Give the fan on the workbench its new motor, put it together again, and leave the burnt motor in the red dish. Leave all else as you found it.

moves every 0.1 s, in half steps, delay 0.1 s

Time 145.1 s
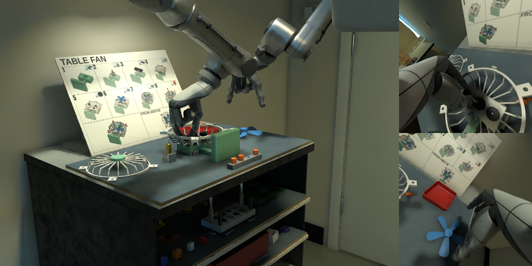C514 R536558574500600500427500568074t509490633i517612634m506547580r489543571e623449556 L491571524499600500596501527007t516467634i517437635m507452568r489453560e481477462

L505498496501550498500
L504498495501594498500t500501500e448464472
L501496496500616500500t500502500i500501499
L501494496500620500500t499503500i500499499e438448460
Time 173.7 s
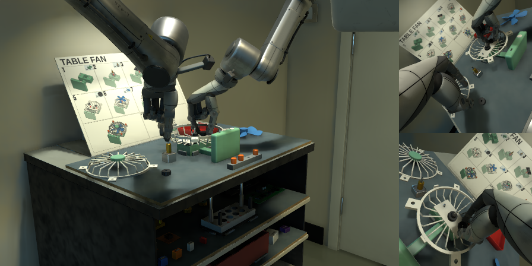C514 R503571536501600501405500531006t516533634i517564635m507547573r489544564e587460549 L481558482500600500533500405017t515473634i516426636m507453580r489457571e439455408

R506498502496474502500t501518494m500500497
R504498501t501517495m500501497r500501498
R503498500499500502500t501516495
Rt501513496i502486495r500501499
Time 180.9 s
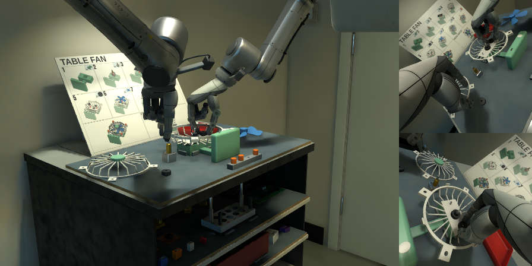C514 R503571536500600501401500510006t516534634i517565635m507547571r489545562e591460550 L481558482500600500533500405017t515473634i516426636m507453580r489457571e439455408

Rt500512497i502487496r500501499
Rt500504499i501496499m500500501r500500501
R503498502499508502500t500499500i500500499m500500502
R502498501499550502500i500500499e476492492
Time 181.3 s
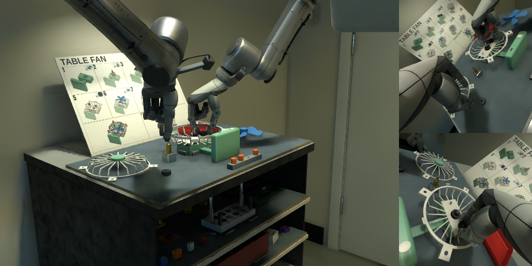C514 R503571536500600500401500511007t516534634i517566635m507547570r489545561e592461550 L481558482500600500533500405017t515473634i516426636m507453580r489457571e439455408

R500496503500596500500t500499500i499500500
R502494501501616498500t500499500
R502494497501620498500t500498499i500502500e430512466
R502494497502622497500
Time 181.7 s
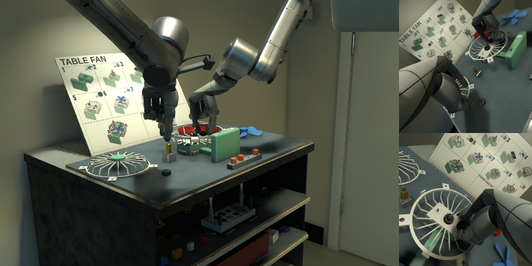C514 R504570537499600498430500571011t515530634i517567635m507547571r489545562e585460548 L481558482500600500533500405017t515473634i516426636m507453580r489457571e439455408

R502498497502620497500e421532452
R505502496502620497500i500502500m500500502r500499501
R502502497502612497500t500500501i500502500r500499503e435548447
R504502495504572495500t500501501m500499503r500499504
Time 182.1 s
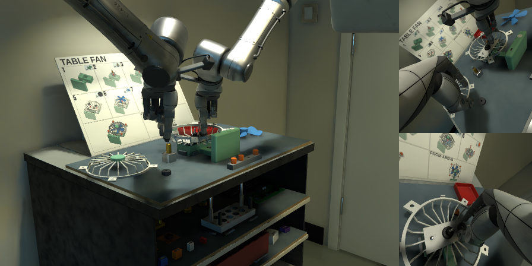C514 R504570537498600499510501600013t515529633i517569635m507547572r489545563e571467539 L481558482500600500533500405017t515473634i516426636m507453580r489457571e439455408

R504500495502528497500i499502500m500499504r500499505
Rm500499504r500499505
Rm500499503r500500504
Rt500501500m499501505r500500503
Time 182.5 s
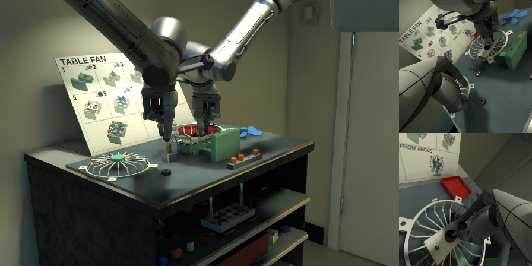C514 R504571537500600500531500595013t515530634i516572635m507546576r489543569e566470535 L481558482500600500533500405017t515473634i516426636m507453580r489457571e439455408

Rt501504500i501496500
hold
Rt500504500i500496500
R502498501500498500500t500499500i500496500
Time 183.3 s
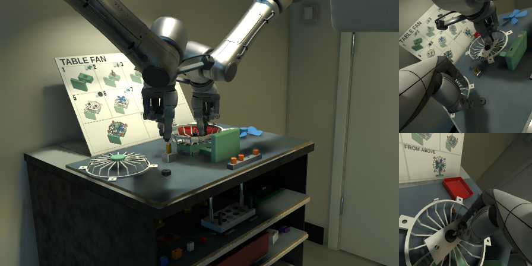C514 R503571537500600500523500597010t515530634i517566636m506547581r489543571e566470535 L481558482500600500533500405017t515473634i516426636m507453580r489457571e439455408

R504498498500386500500t501509498i501494498m500500498r500500499
R504498498497380500500t501517496i502487495m500500496r500500497e564460545
R504498498499378502500t502520494i503483493
R504498498499380502500t502519494m500500497r500500497e572480538
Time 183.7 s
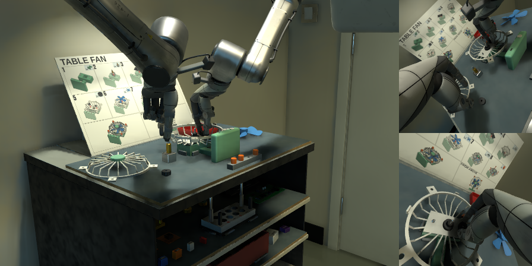C514 R503571537500600501444500583008t515532634i517564635m507547578r489543569e576462543 L481558482500600500533500405017t515473634i516426636m507453580r489457571e439455408

R504498498496380502500t502520494i503483494m500500497r500500497
R504496501496386502500t502519494m500500497r500500497
R507496501499428502500t502519494m500500497r500500497
R506498502499474502500t502519494m500500497r500501497
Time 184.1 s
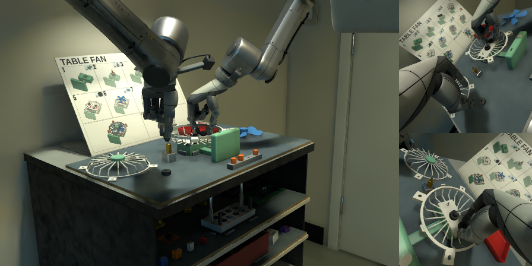C514 R503571536500600501401500516007t516533634i517564635m507547574r489543565e589460549 L481558482500600500533500405017t515473634i516426636m507453580r489457571e439455408

Rt501518495m500500497r500501497
Rt501517495m500500497
Rt501513496i502486495
Rt500504499i500495499m500500501r500500501
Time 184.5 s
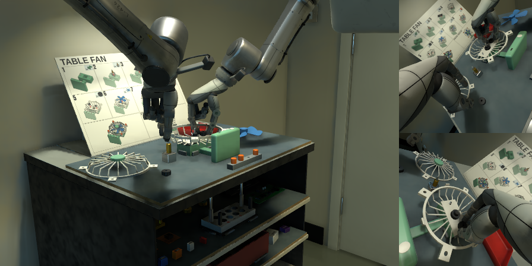C514 R503571536499600500401499511007t516533634i517565635m507548571r489544562e592461550 L481558482500600500533500405017t515473634i516426636m507453580r489457571e439455408

R504498501498508499500t500499500i500501500
R502498501498550499500e470486490
R502498501500594500500t500499500
R503496500502616501500t500499500i500501500e434500471
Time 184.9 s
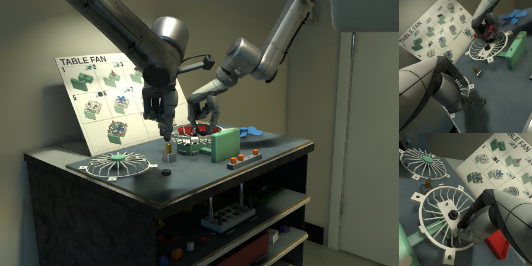C514 R503571537500600499403500526009t515532634i517566636m507548572r489544563e590460550 L481558482500600500533500405017t515473634i516426636m507453580r489457571e439455408

R504494498503620500500t500498500i500503500
R502494497502620497500t500497500i500503500e422522457
R504498495502620497500t500498499
R504502495502622497500t500499500i499502500m500500502r500499501e425544447
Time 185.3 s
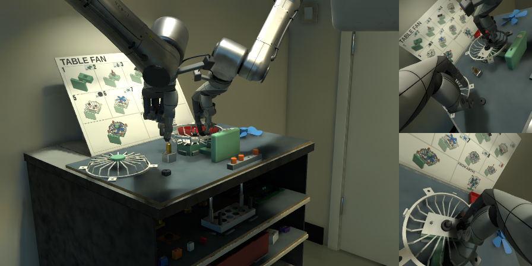C514 R503570537498600499467501594014t515528634i517569636m507548572r489544563e577462544 L481558482500600500533500405017t515473634i516426636m507453580r489457571e439455408

R505504496502614497500t500501500i499502500r500499505
R504502495502572497500i499502500m500500502r500499506
R504500495m500500502r500500505
R502498497501504498500m500500502r500500503
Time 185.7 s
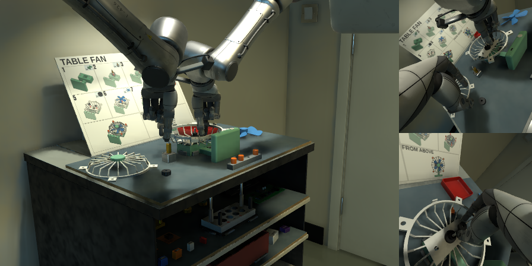C514 R504571537499600500530500595014t515529634i517571636m507548574r489543568e567470536 L481558482500600500533500405017t515473634i516426636m507453580r489457571e439455408

Rm500500502r500500502
R503498500t500502500i500497500m500500505r500500502
Rt501505500i500494500
Ri500494500
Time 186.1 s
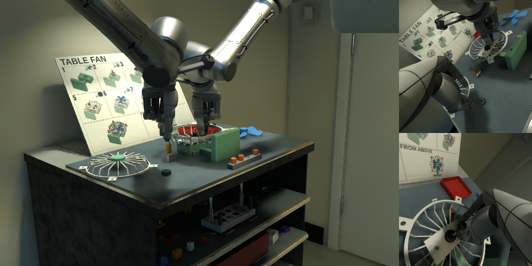C514 R504571537500600500531500595013t515530634i517571636m507547578r489543571e566470535 L481558482500600500533500405017t515473634i516426636m507453580r489457571e439455408

Rt501504500i501494500
Rt500499500i501494500
R503498500500498500500t500504499i500495498
R503498500500490500500t501511497i501489496m500500497r500501497
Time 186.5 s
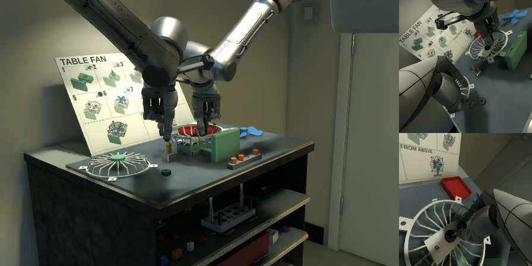C514 R504571537500600501531500595009t515531634i517565637m507547580r489543572e566470535 L481558482500600500533500405017t515473634i516426636m507453580r489457571e439455408

R500498500500450500500t502519494i503483493r500500497e518480516
R502498501500408500500t502519494i503482493m500500496r500500497
R502498501500386500500t502520494m500500497r500500497e555460543
R503498500499380502500t502519494m500500497r500500497e558460542
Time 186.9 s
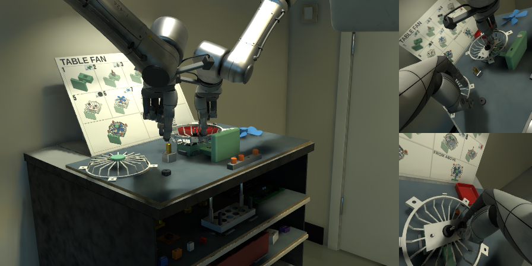C514 R504571537500600501485499599007t516533634i517564635m507548577r489543568e570466539 L481558482500600500533500405017t515473634i516426636m507453580r489457571e439455408

R501496498499380502500t502519494m500500497r500500497
R501496498497380500500t502519494i503483494m500500497r500500497e572482538
R501496498496380502500t502519494m500500497r500501497e567496531
R504496498496388502500t502519494m500500497r500501497
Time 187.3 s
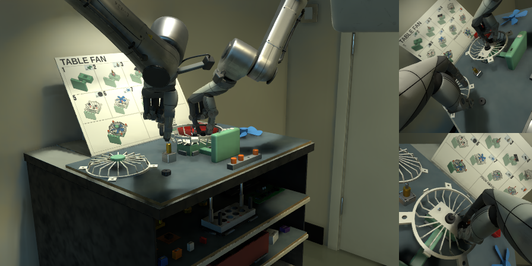C514 R503571537501600501420500561007t516533634i517564635m507548573r489544565e582459547 L481558482500600500533500405017t515473634i516426636m507453580r489457571e439455408

R506498499499428502500t502519494m500500497
R506498499499472502500t502519494m500500497r500501498
Rt502518494i503482493m500501497
Rt502518494r500501499
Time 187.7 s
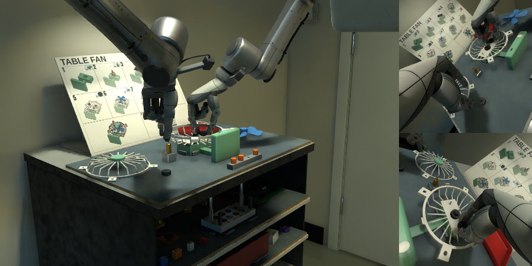C514 R503571536500600501401500511006t516534634i517564636m507548569r489545561e590460550 L481558482500600500533500405017t515473634i516426636m507453580r489457571e439455408

Rt501514496i502486495m500500499
R503498500497500500500t500505499i500495499m500499501
R503498500497508500500t500499500i500499500r500499500
R503498500499550502500i501500500e476490492
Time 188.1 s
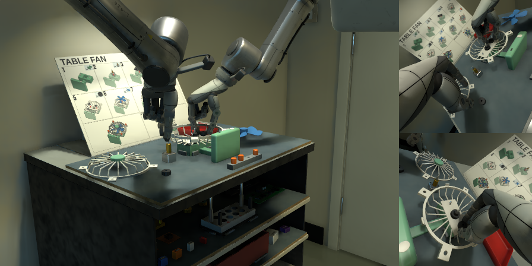C514 R503571536500600499401500511007t516533634i517566636m507548568r489546561e591461550 L481558482500600500533500405017t515473634i516426636m507453580r489457571e439455408

R500498500500594500500t500499500i500500499
R503496500501616498500t500499500e452520478
R504494498502620497500t499498500i499503500
R505496496502620497500t500498499i500505500e435540463
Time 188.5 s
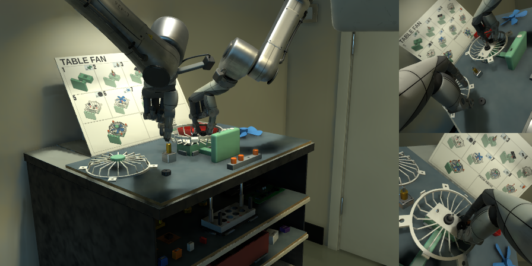C514 R504570537499600498430500571011t515530634i517566635m507548569r489545561e585461548 L481558482500600500533500405017t515473634i516426636m507453580r489457571e439455408

R504498495502620497500i500504500e423538453
R501500496504620498500t500499500i500503500m500500502r500499504
R502502494502612497500t500501500m500497505r500499506e435548447
R505502494502572497500m500499507r500499506
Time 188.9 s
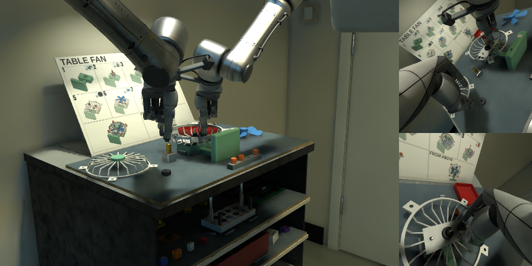C514 R504571537498600499510501600015t515528634i517571635m507548570r489544563e573469540 L481558482500600500533500405017t515473634i516426636m507453580r489457571e439455408

R504498495502528497500t500501500r500500506
Rm499501504
R503498500m499501504r500500503
Ri500498500m500500504r500500502
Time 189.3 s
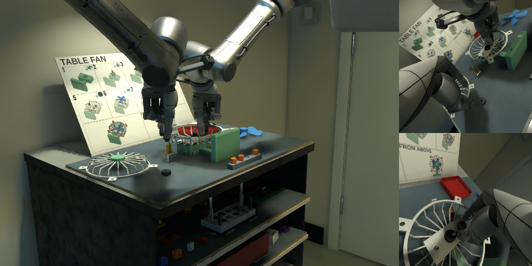C514 R504571536499600500531500595014t515529634i517572636m507547577r489544570e568473536 L481558482500600500533500405017t515473634i516426636m507453580r489457571e439455408

Rt501504501i500495500
Ri500495500m500500501
R501498498500498500500t501504500i500494500
Rt500500499i500494500
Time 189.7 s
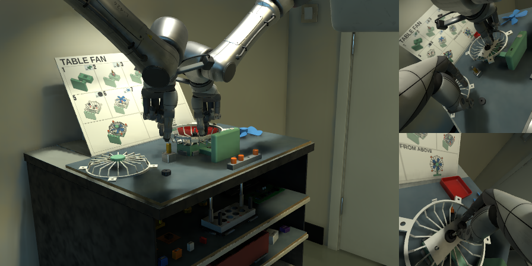C514 R504571536500600500531500595009t515532635i517567636m507547580r489544571e568473535 L481558482500600500533500405017t515473634i516426636m507453580r489457571e439455408

Rt500502500i500498500
R502498501500490500500t501509498i501492497m500500499r500500499
R502498501500450500500t501517496i502486495m500500497r500500497
R502498501502408501500t502521493i503482493m500500496e540464536
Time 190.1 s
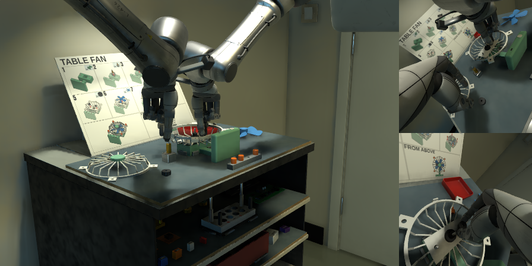C514 R504571537500600500523500597007t516533634i517565636m507547580r489544571e568473536 L481558482500600500533500405017t515473634i516426636m507453580r489457571e439455408

R502498501500386503500t502520493r500500497
R503498500499380502500t502521493i503482493m500500497r500500497e564458545
R503496500499380502500t502520494m500500497r500500497
R503496500499378502500t502520494m500500497r500500497e564472535
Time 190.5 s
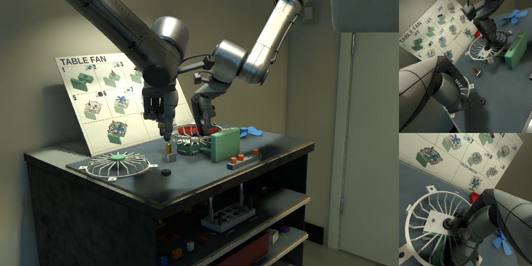C514 R503571536500600501444499583006t516534634i517564635m507547575r489544567e578465544 L481558482500600500533500405017t515473634i516426636m507453580r489457571e439455408

R503498500497378500500t502520494m500500497r500501497
R503498500497388500500t502520494m500500497r500501497
R506498499497430500500t502520494m500500497r500501497
R507498501499474502500t502520494m500500497
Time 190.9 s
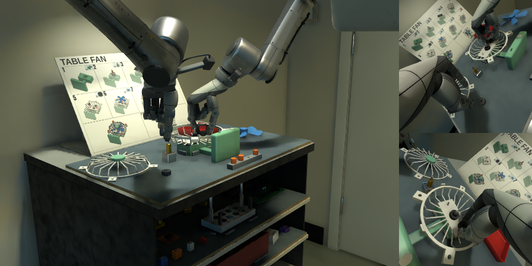C514 R503571536500600501401500516006t516534634i517565635m507547572r489545563e590461550 L481558482500600500533500405017t515473634i516426636m507453580r489457571e439455408

Rt501519494m500501497r500501498
R503498500t501518494
R503498500497500500500t501514496i503485495
Rt500505499i501495499m500499501
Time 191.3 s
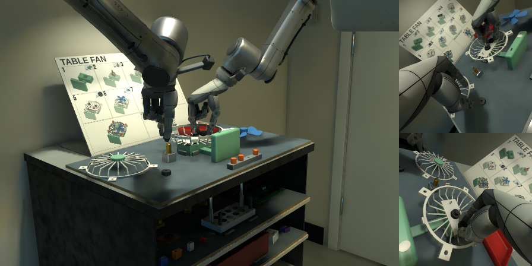C514 R503571536500600500401500511006t516535634i517565635m507548568r489546561e592461550 L481558482500600500533500405017t515473634i516426636m507453580r489457571e439455408

R503498500499508502500t500499500i500501500r500499501
R500498500500550500500e476494492
R500498500500594500500t500499500
R501494498500616500500i499500500e443508476
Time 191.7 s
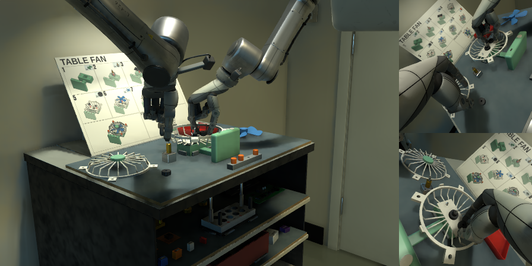C514 R503571537499600499406500534009t516532635i517567636m507547569r489545561e591461550 L482558482500600500533500405017t515473634i516426636m507453580r489457571e439455408

R502494497501622498500t500499500i499503500e432518467
R502494497502622497500t500497499i500505500m500500502r500499503e425528460
R502498497502620497500r500499506e423536453
R502502497502620497500m500500507r500499506
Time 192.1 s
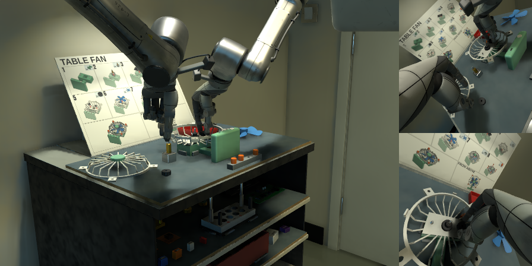C514 R504570537498600498467501594013t515530634i516571636m507547570r489544563e579464545 L481558482500600500533500405017t515473634i516426636m507453580r489457571e439455408

R502502497504612495500m500500505r500500506e433548446
R505502494504572495500t500501501
Rm500500502r500500503
Rt500501500m500500502
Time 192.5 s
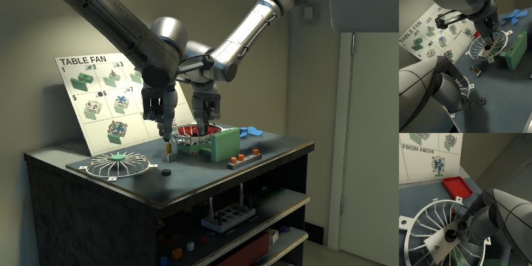C514 R504571536499600500530500595015t515529634i517572636m507547576r489544570e568472536 L481558482500600500533500405017t515473634i516426636m507453580r489457571e439455408

Rm500500502
R503498500500500500500t501503500i500497500m499500503
Rt501505500i500494500
R502498501i500494500
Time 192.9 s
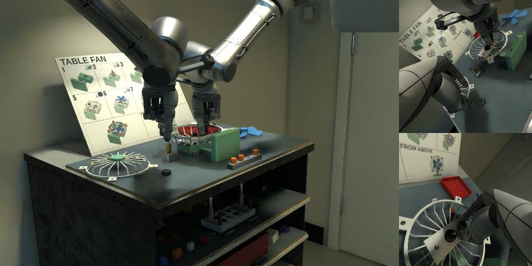C514 R504571536500600500531500595012t515531634i517571636m507547579r489543571e567473535 L481558482500600500533500405017t515473634i516426636m507453580r489457571e439455408

Rt500501500i500493500
Ri500493500
R503498500500498500500t500505499i500495499
R501498498500490500500t502513497i502490496m500500498r500500498
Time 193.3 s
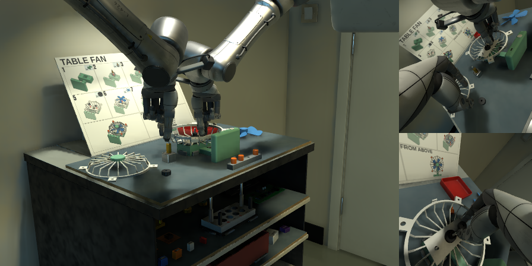C514 R504571537500600500531500595009t515531635i517565637m506547580r489543571e567473535 L481558482500600500533500405017t515473634i516426636m507453580r489457571e439455408

R500500500500450500500t501516496i502487495m501500496r500500497
R502498501500408500500t501510497i501492497r500500497e539462535
R502498501499386502500t501510497i502492497m500500497r500500497
R503498500499380502500t501512496i502490496m500500497r500500497e564460545
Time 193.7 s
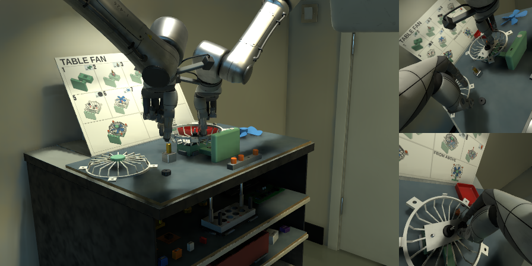C514 R503571537500600501485499599007t516533634i517565636m507547576r489543568e571469539 L481558482500600500533500405017t515473634i516426636m507453580r489457571e439455408

R503498500499380502500t501514496i502488496m500500497r500500497
R503498500499380502500t502516495i502487495m500500497r500500497e570474537
R503496500498380503500t501518495i502485495m500500497r500501497
R503496500496388502500t502520494i503483494m500500497r500501497
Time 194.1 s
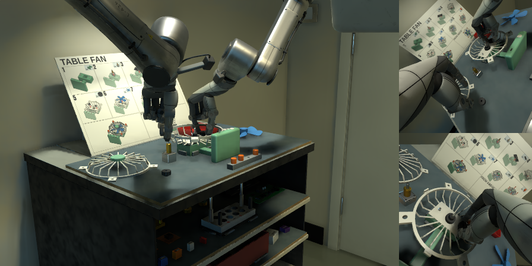C514 R503571536500600501414500551006t516533634i517564635m507547573r489544564e584461547 L481558482500600500533500405017t515473634i516426636m507453580r489457571e439455408

R504496501497428500500t502520494m500500497
R504498501t502519494m500500497r500501498
Rt501518494m500501498
R503498500499500502500t501515495i502485494m500501498r499501499
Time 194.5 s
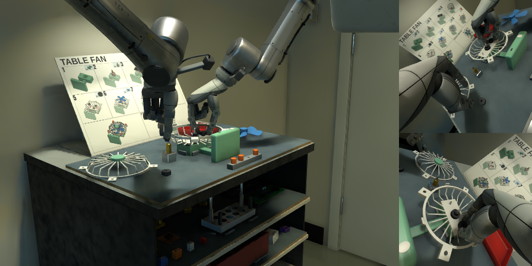C514 R503571536500600500401500511006t516534634i518565635m507547569r489545561e591461550 L481558482500600500533500405017t515473634i516426636m507453580r489457571e439455408

Rt501510497i501490497m500501499r499502499
Rt500508498i500492498
Rt500506498i500494498r500501500
Rt500502499i500497499r500499500
R503498500500508500500t500499500i501500500
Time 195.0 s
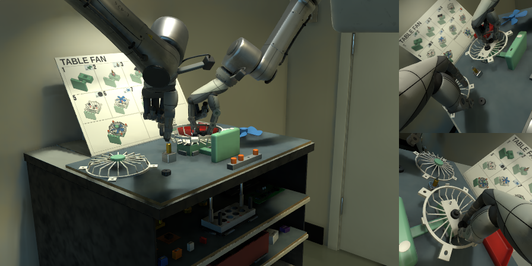C514 R503571536500600500401500511007t516534634i517566636m507549568r489547560e592462550 L481558482500600500533500405017t515473634i516426636m507453580r489457571e439455408

R502498501500550500500r500499500e472490491
R500496500500594500500i501500500
R501494498500616500500t500499500i500501500e441504475
R504494495501620498500t500499500i500503500e430518466
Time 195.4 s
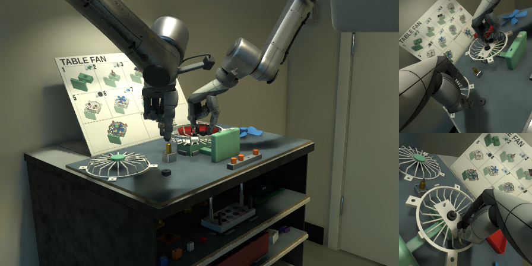C514 R503571537499600499410500544011t515531634i518567636m507549568r489546560e588461549 L481558482500600500533500405017t515473634i516426636m507453580r489457571e439455408

R502494497502620497500t500498499e423528459
R502498497502620497500e427538454
R502502497502620497500e425546447
R504504495502612497500
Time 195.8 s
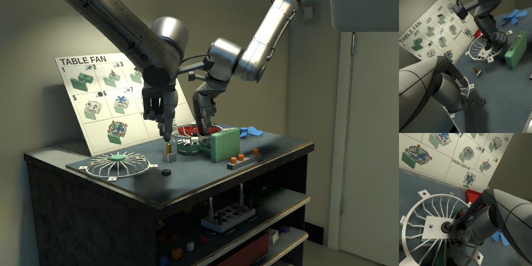C514 R503570537498600499477501597014t515529634i518570636m507549568r489546560e575465542 L481558482500600500533500405017t515473634i516426636m507453580r489457571e439455408

R505502494502572497500t500501500i499501499m500499502r500499502
R504500495502528497500t500501501i499502500m500499506r501499505
Ri499502500m500498508r501498507
Rm500498505r500498507
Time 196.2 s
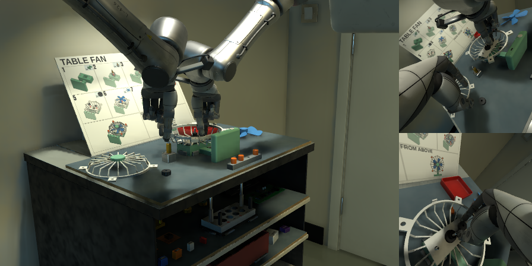C514 R504571537500600500531500595014t515529634i517571635m507548570r489545562e567472536 L481558482500600500533500405017t515473634i516426636m507453580r489457571e439455408

Rt500501500i499498500m499500507r500499506
Rt501505500i500495500r500500504
Ri500494500
R503498500500498500500t501505500i501494500
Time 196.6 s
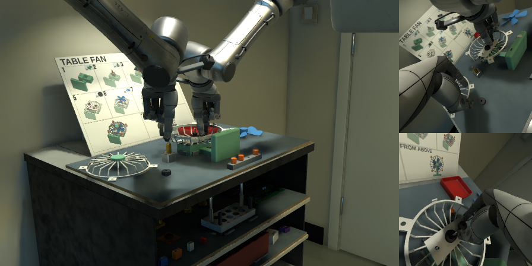C514 R504571536500600500531500595011t515531634i516570636m507546579r489543571e567472535 L481558482500600500533500405017t515473634i516426636m507453580r489457571e439455408

Rt500499500i501494500
Rt501505498i501494498
R503498500500490500500t501513496i501488496m500500497r500500497
R500498500500450500500t502519494i502485494e519478517
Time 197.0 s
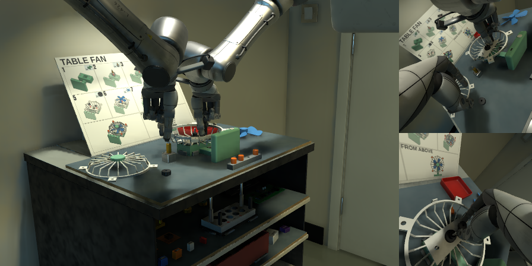C514 R504571537500600500530500595009t515531635i517566636m506547580r489543571e567472535 L481558482500600500533500405017t515473634i516426636m507453580r489457571e439455408

R500498500499408502500t501512497i501491497m500500496r500500497
R503496500499386502500t501510498i501493498m500500497r500500497e553456543
R503496500499380502500t501512497i501491497m500500497r500500497
R503498500499380502500t501514496i502488496m500500497r500500497e565468540
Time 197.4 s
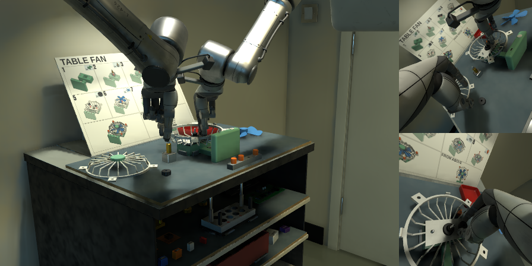C514 R503571536500600500474500597007t516533634i517565635m507547576r489544568e574466541 L481558482500600500533500405017t515473634i516426636m507453580r489457571e439455408

R503496500498380503500t501516495i502487495m500500497r500501497
R503496500498378503500t502518495i503485495m500500497r500501497e565486530
R503496500499388502500t502519494i503484494m500500497r500501497
R504496501497428500500t502520494m500500497
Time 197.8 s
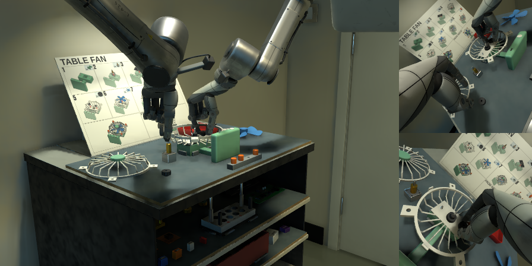C514 R503571536500600501409500541007t516533634i517564635m507548572r489544563e587460549 L481558482500600500533500405017t515473634i516426636m507453580r489457571e439455408

R504498501497472500500t502519494i502483494m500500497r500501498
Rt501518494m500501497
Rt502518494r500501499
Rt501511497i502489496
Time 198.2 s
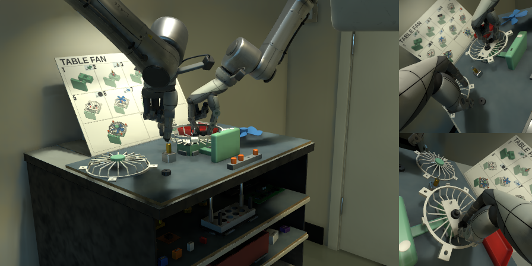C514 R503571536500600501400500510006t516534634i517565635m507548569r489545561e591460550 L481558482500600500533500405017t515473634i516426636m507453580r489457571e439455408

R502498501499502502500t500504499i500496499m500499501
R502498501499510502500t500499500i500500499r500499500
R500496500500550500500i500501500
R500496500500594500500t500499500
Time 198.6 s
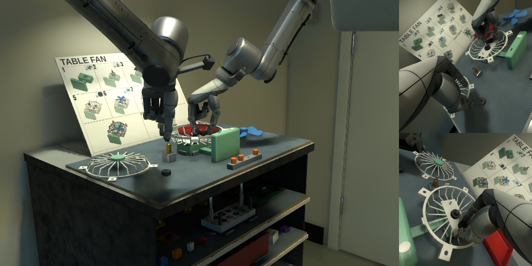C514 R503571536499600500401500513008t516533634i517567636m507548569r489546560e592461550 L481558482500600500533500405017t515473634i516426636m507453580r489457571e439455408

R501496498500616500500i500501500e441506475
R504494495501620498500t500499499i500503500
R501494496502620497500t500498499e423524459
R502498497502620497500e421534452
